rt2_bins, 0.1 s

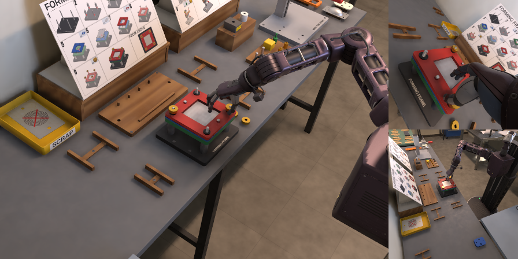R 540 -135 110, 0 0 -100, 93 36 0, 46, tips 14 21 105, 23 79 106, 8 80 105, -8 36 47, -18 35 43. Base. Camera 83 892 1080, 34 -64 -69, -82 -56 11

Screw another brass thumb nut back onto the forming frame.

0 134 124 128 128 128 128 116 128 128 128 128 128 128 128 128 128 128 128 128 128 128 128 128 128 128
